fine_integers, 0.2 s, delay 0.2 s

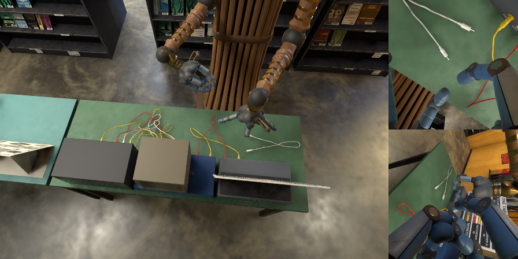R 399 -167 1052, 31 86 -40, 87 -9 49, 0, tips 0 17 153, 17 0 179, 0 -24 111, -17 0 178. L 550 43 929, 0 1 -100, 100 -7 0, 26, tips 0 23 163, 144 0 160, 0 -23 163, -143 0 160. Base. Camera 1105 -147 2061, -41 -7 -91, -11 99 -3
39864,-16718,105177,-14851,-18404,-14678,0,0,1675,15289,1708,41,17901,-6,-2442,11105,-1737,45,17837,54990,4284,92935,-22924,-21441,-80,2570,0,2273,16311,14355,-7,15981,-17,-2257,16273,-14346,27,15989,0,0,0

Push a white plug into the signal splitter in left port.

39803,-16714,101114,-14848,-18397,-14687,0,0,1876,15283,1736,108,17935,-7,-2571,11310,-1805,122,17859,54942,4207,88882,-22929,-21443,-82,2577,0,2277,16316,14622,-6,15721,-17,-2265,16243,-14647,26,15702,-2,-1,0
